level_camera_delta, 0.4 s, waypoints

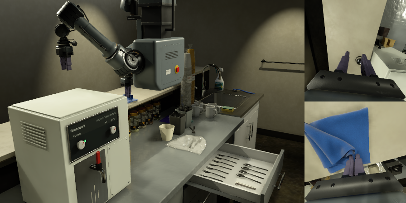R -178 480 1876, 0 100 1, 66 -1 75, 6. L -499 235 1571, 0 100 0, 80 0 -60, 36. Base. Camera 1667, 0 27 96, 100 2 0

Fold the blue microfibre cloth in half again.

R508506509500500500497 L500500500500500500500 B500500500
